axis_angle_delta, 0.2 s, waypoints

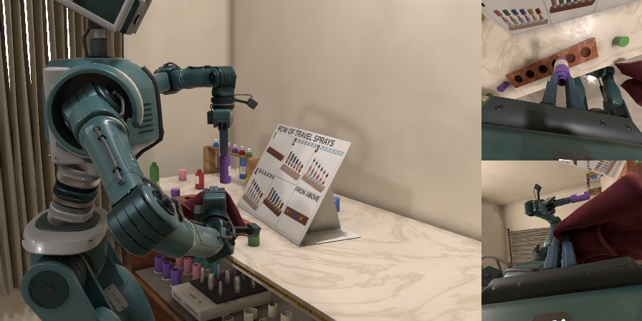R 283 -42 172, 2 97 26, 2 26 -97, 5. L 325 265 218, 1 -1 -100, -15 -99 1, 16. Base. Camera 237 -1276 497, 9 98 -20, 100 -9 0

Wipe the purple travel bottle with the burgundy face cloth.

right position: 0.0 -0.1 0.0; rotation: 0.86 -0.43 0.28 0.2; gripper: 0.0
left position: -1.7 -11.5 3.6; rotation: 0.00 0.00 -1.00 38.9; gripper: 0.0
base: 0.0 0.1 0.0
